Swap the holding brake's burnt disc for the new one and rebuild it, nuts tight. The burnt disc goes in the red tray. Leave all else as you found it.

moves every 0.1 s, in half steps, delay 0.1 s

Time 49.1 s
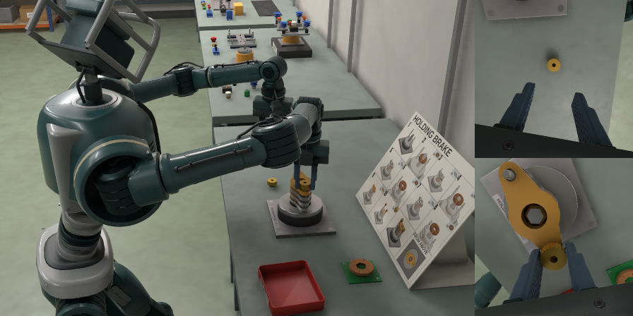C526 R540685577500600500600500507029e518620505 L522679632500600500402500518047e456642663

R500502502500388500500
R500502502500388500500e502508502
R500502502500388498500
R500502502500388498500
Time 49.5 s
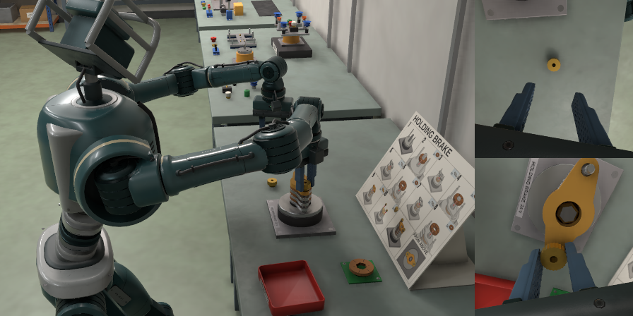C526 R540685577500600500561500579029e518622505 L522679632500600500402500518047e456642663

R498502502500390500500
R498502502500390500500
R498502502500388500500
R498502500500388500500
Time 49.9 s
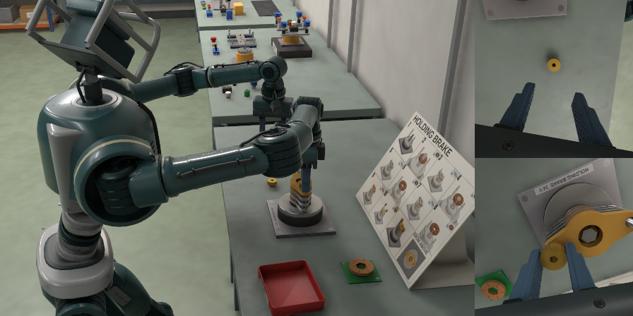C526 R540685577500600500483500599029e519624504 L522679632500600500402500518047e456642663

R498502500500396500500e500500498
R498502500498434500500
hold
R498502500500496500500
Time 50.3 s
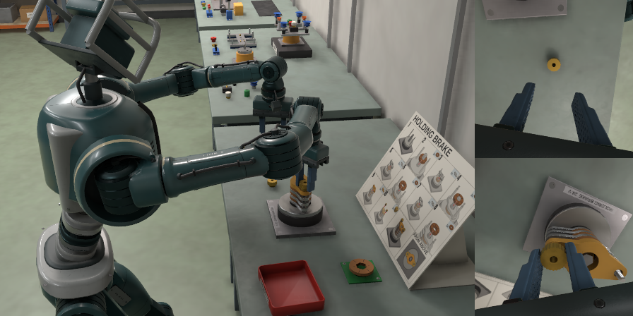C526 R540685577500600500431500572029e519624504 L522679632500600500402500518047e456642663

hold
hold
R498502500500548500510
R498502500500594500508
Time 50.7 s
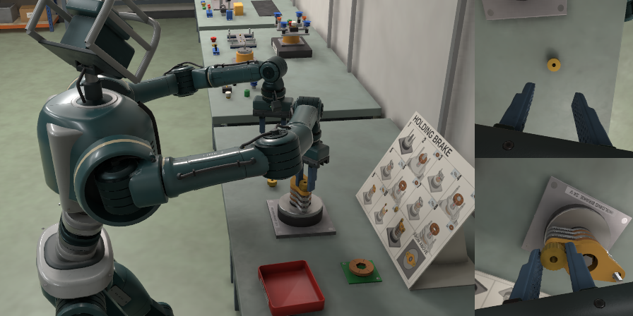C526 R540685577500600500433500574029e519624504 L522679632500600500402500518047e456642663

R500502500500610500500
R502500500500612500500
R500500500500610500500
R500500500500610500500
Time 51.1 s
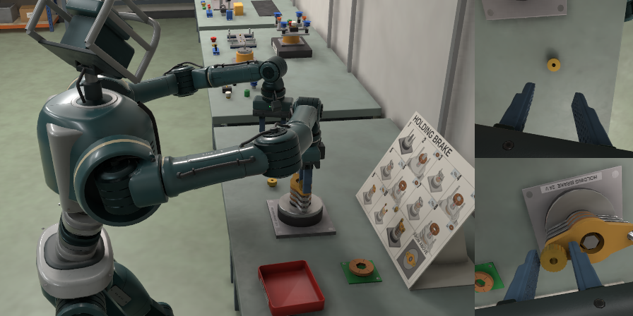C526 R540685577500600500509500600037e519623505 L522679632500600500402500518047e456642663

R500498500500610500500e498488504
R500498500502612500500
R500500500502610500500
R502500500500610500500
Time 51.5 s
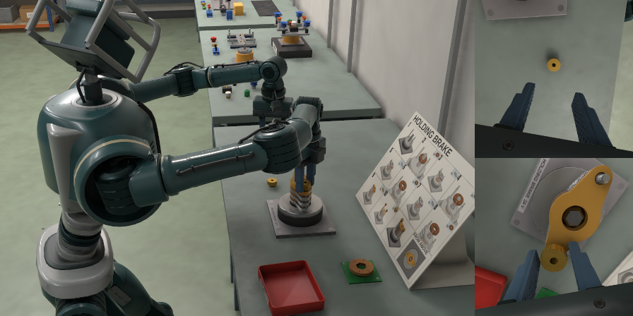C526 R540685577500600500579500561037e518621505 L522679633500600500402500518047e456642663

R502500500500610500500e495482506
R500500500500610500500
R498500500500610500500
R500500500500610500500
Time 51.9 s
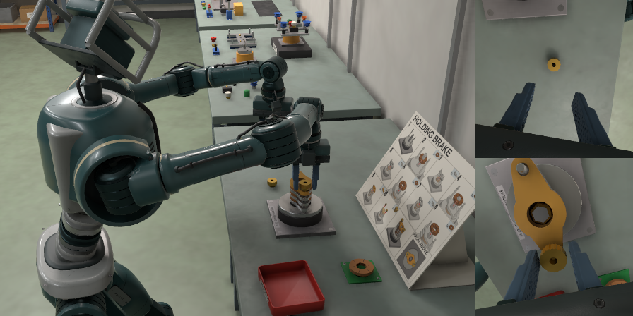C526 R540685577500600500598500482037e517618506 L522679633500600500402500518047e456642663

R500500500500610500500
R500500500500610500500
R500498500500610500500
R500500500500610500500e494480505
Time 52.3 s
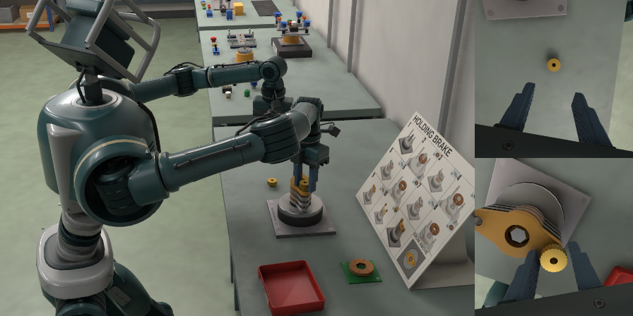C526 R540685577500600500553500415037e517616507 L522679632500600500402500518047e456642663

R500500500500612500500
R500498500500610500500
R500500500500610500500
R500500500502610500500
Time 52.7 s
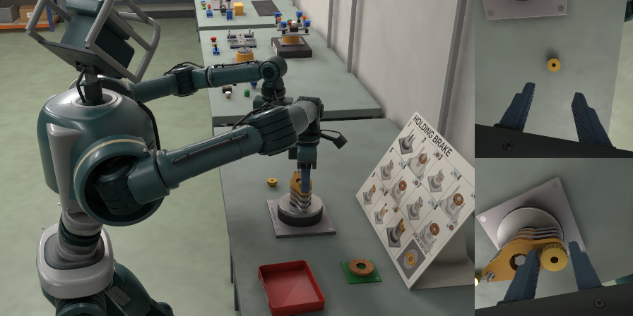C526 R540685577500600500474500404037e515612508 L522679632500600500402500518047e456642663

R500500500500612500500
R500500500500612500500
R500500500500610500500
R500500500500596500463e489480511
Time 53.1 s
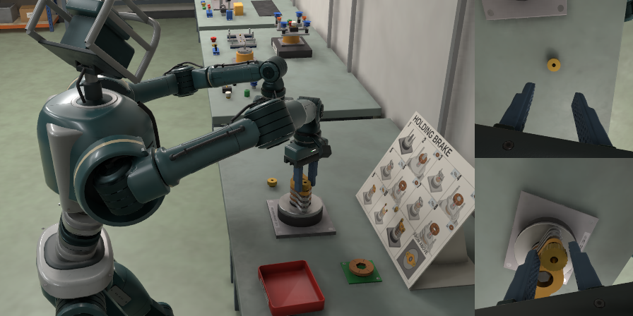C526 R540685577500600500410500456037e514608509 L522679632500600500402500518047e456642663

R500498500500516500500
R500498500500434500500
R500500500500398500500
R500500500500390500500
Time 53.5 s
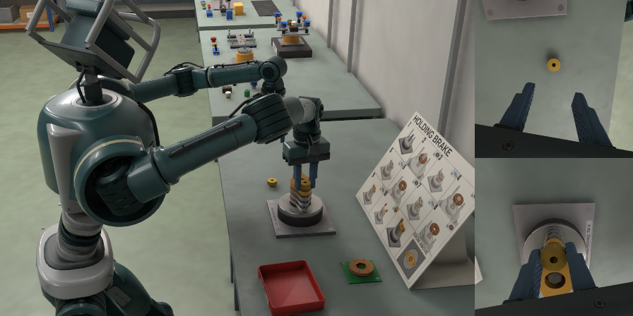C526 R540685577500600500413500451029e514609509 L522679633500600500402500518047e456642663

R500500500500388500500
R500500500500388500500
R502500500500388500500
R502500500500388500500
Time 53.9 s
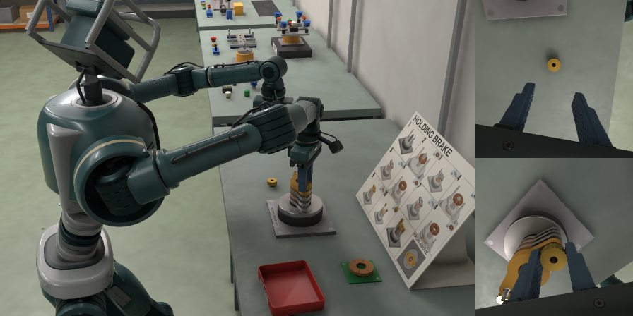C526 R540685577500600500478500403029e516614507 L522679632500600500402500518047e456642663

R502500500498390498500e504512498
R502500500500390498500
R500500500500390500500
R500500500498390500500
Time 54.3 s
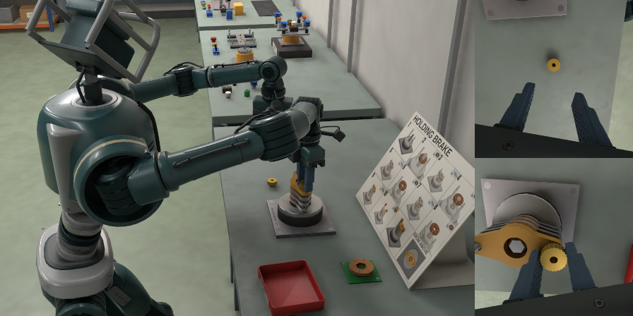C526 R540685577500600500557500418029e517617506 L522679632500600500402500518047e456642663

R500500502500390500500e502508500
R500500502500390500500
R500500502500390498500
R500500502500388500500
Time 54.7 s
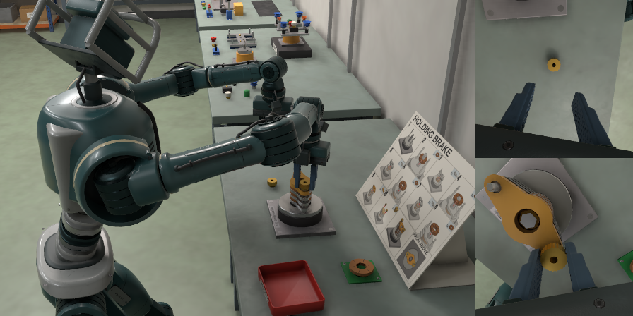C526 R540685577500600500599500487029e518619505 L522679632500600500402500518047e456642663

R500500502500388500500
R500500502500390500500
R500500502500388500500
R500500502500388500500e500504498
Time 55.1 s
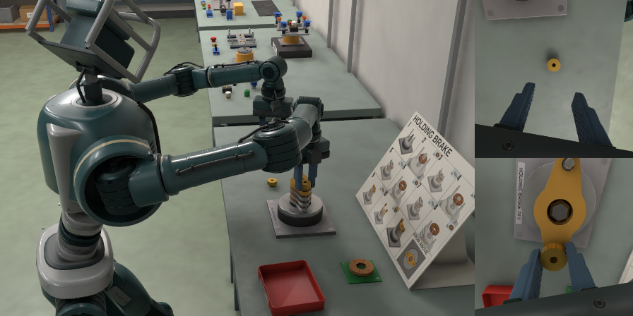C526 R540685577500600500576500565029e518622505 L522679632500600500402500518047e456642663

R500500502500390500500
R500500502500390500500
R498500502500388500500
R498500500500388500500
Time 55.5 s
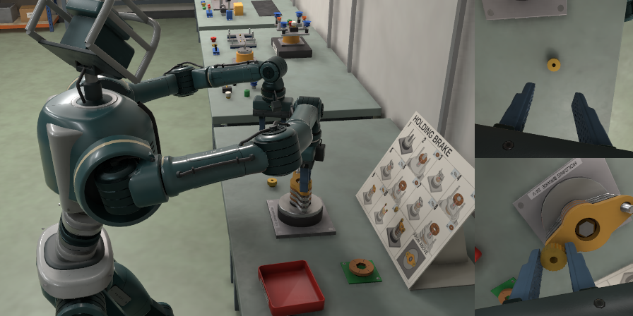C526 R540685577500600500503500600029e519624505 L522679632500600500402500518047e456642663

R498500500500390500500
R498502500500398500500
R498502500500434500500
hold
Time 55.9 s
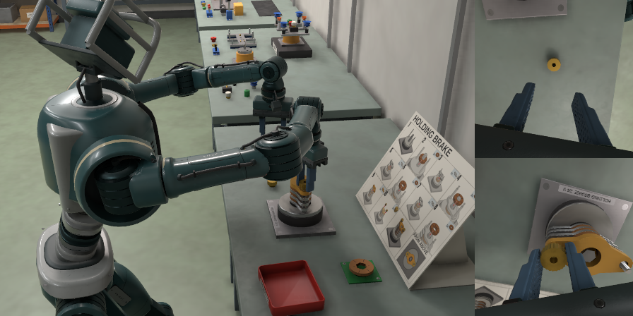C526 R540685577500600500433500575029e519626504 L522679633500600500402500518047e456642663

hold
R500502500500500500500
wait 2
R500502500500546500510e498490500
R500502500500592500508
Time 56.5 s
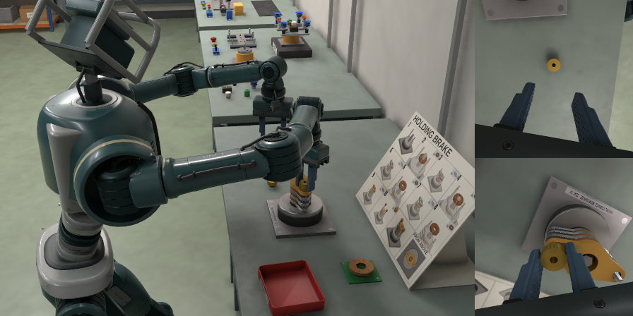C526 R540685577500600500433500574029e519625504 L522679632500600500402500518047e456642663

R500500500500610500500
R500498500500612500500
R500500500500610500500
R500500500500610500500
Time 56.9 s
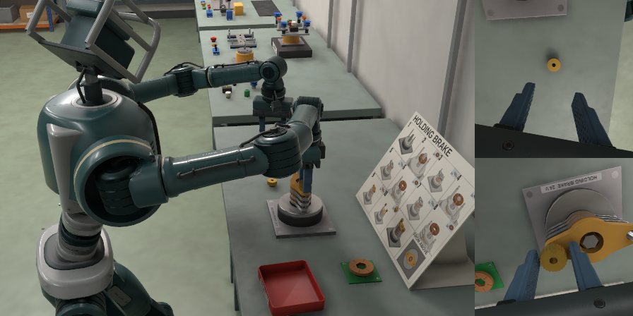C526 R540685577500600500509500600037e519623505 L522679632500600500402500518047e456642663

R500498500500610500500
R500500500500610498500e498486504
R500500500502610498500
R500500500502610500500
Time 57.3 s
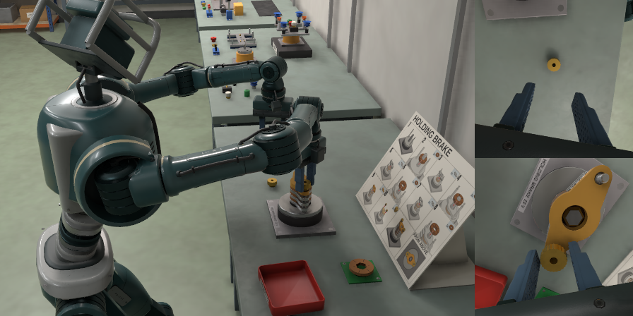C526 R540685577500600499579500561037e518621505 L522679632500600500402500518047e456642663

R500500498500612500500
R500500500500610500500e496484504
R500500502502610500500
R500498500502612500500
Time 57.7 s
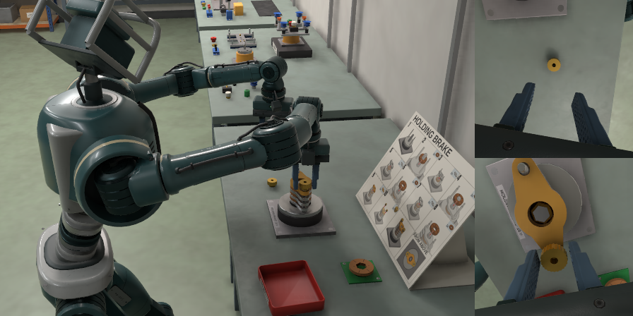C526 R540685577500600500598500482037e517618506 L522679632500600500402500518047e456642663

R500500500500610500500
R500500500500610500500
R500500500500610500500e495484506
R500500500500610500500
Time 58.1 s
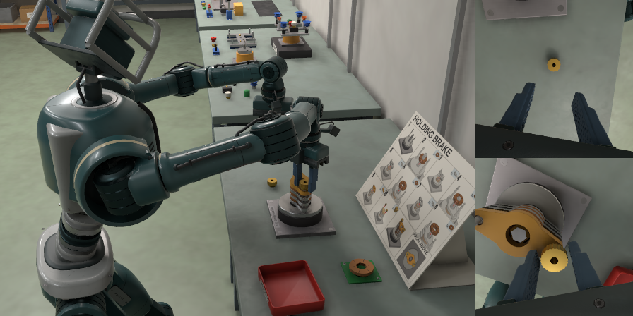C526 R540685577500600500553500415037e517616506 L522679633500600500402500518047e456642663

R500500500500610500500
R500498500502612500500
R500498500502612500500e493480507
R500500500500610500500
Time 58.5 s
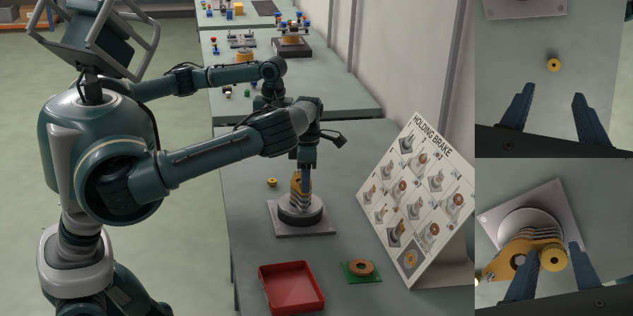C526 R540685577500600500473500404037e515612507 L522679632500600500402500518047e456642663

R500500500500610500500
R500500500502610500500
R500500500502608500500
R500500500500594502463
